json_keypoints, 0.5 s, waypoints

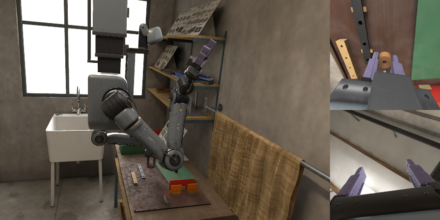R 394 -308 923, 26 -46 85, 53 80 27, 94. L 294 291 86, 0 -1 -100, 99 -15 0, 31. Base. Camera 25 -1283 914, 20 95 -25, 98 -19 8
{"right": {"points": [363.3, -252.8, 820.6, 364.1, -353.4, 907.4, 424.8, -261.9, 938.0]}, "left": {"points": [294.1, 292.0, 206.3, 319.2, 287.4, 86.3, 268.8, 294.8, 86.3]}, "base": [0.0, 0.0, 0.000]}

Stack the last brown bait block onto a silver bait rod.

{"right": {"points": [363.4, -252.7, 820.7, 364.2, -353.4, 907.4, 424.9, -261.9, 938.1]}, "left": {"points": [285.8, 480.8, 225.0, 295.4, 479.4, 105.0, 275.2, 482.2, 105.0]}, "base": [-0.2, 0.0, 0.000]}
